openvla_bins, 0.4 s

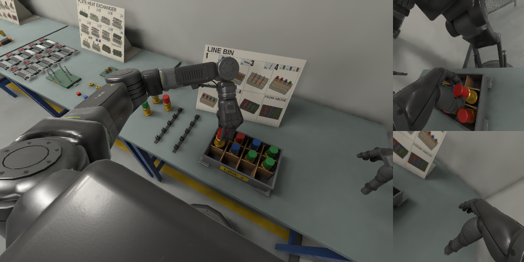R 496 121 460, 0 56 83, 46 -73 50, 96, tips 15 -12 123, 21 106 124, 4 106 125, -13 107 122, -28 104 102. L 97 7 589, -1 60 80, -21 -78 58, 23, tips 15 -29 124, 24 -68 125, 5 -66 124, -11 -43 56, -22 -41 51. Base. Head 28 56. Camera 1475, 0 -56 -83

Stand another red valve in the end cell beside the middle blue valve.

128 128 128 128 128 128 255 128 128 128 128 128 128 128 128 128 128 128 128 128 128 128 128 146 155 128 129 128 22 128 128 128 128 128 128 128 128 128 128 128 128 128 128 128 128 128 128 128 128
